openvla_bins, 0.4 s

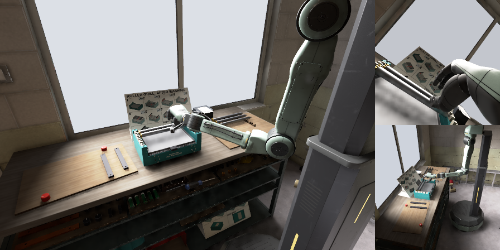R -83 -19 1096, -27 42 87, -33 -89 32, 31, tips 19 31 148, 31 81 150, 8 81 150, -14 49 79. Base. Camera 633, -1 -90 -44

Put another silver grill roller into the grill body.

187 110 163 109 131 119 69 128 128 128 128 128 128 128 128 128 128 128 128 128 128 128
